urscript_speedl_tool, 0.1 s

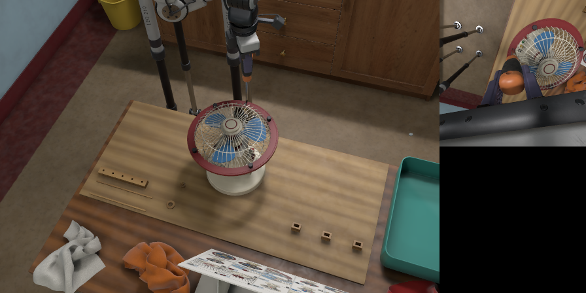R -7 919 887, -1 100 0, 25 0 -97, 31. Base. Camera 1297, -7 83 56, 100 8 0

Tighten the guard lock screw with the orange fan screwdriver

speedl(in_tool([0.005, -0.013, 0.002, -0.01, 0.00, -0.95]), a=5)
rq_move(255)
set_base([0.000, 0.000, 0.00])
